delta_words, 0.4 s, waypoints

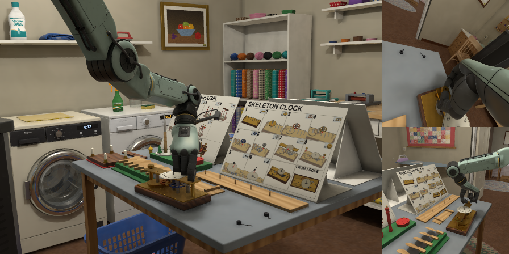R -7 340 1105, 1 100 1, -10 1 -100, 7, tips 23 38 127, 24 73 130, 8 54 75, -13 52 67. Base. Camera 415, 0 16 99, 100 3 0

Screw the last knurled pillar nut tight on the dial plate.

R right 1 down 4 away 1 tipaway 0 close 1t500499500i500501500m500499500r500500500 B501500500
